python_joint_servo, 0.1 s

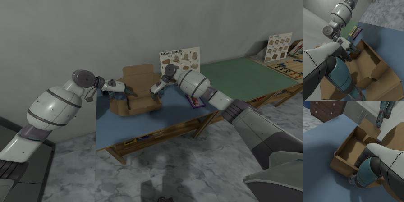R joints 70 39 -49 82 90 -80 -66, 726 -187 39, 0 -2 -100, -8 100 -2, 0, tips 21 42 153, 25 69 153, 9 56 76. L joints 65 38 -42 106 76 -66 -52, 707 62 157, 34 -13 -93, 2 99 -13, 81, tips 21 13 152, 22 -123 155, 8 -54 94. Torso joints 484. Base. Head -13 48. Camera 189 -18 646, 65 -15 -75, -23 -97 0
right.servo_j([1.220, 0.681, -0.861, 1.435, 1.568, -1.391, -1.159])
right.gripper.move(0.000)
right.move_thumb(0.021, 0.042, 0.153)
right.move_index(0.025, 0.069, 0.153)
right.move_middle(0.009, 0.056, 0.076)
left.servo_j([1.127, 0.665, -0.727, 1.852, 1.334, -1.151, -0.900])
left.gripper.move(0.081)
left.move_thumb(0.021, 0.013, 0.152)
left.move_index(0.022, -0.123, 0.155)
left.move_middle(0.008, -0.054, 0.094)
torso.move(0.484)
base.move(0.000, 0.000, 0.000)
head.move(-0.229, 0.846)

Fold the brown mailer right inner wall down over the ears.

right.servo_j([1.219, 0.679, -0.859, 1.427, 1.575, -1.395, -1.161])
right.move_thumb(0.021, 0.041, 0.153)
right.move_index(0.025, 0.070, 0.153)
right.move_middle(0.009, 0.056, 0.077)
left.servo_j([1.124, 0.668, -0.722, 1.844, 1.350, -1.152, -0.909])
left.gripper.move(0.069)
left.move_thumb(0.021, 0.002, 0.153)
left.move_index(0.021, -0.116, 0.155)
left.move_middle(0.008, -0.054, 0.093)
head.move(-0.228, 0.845)
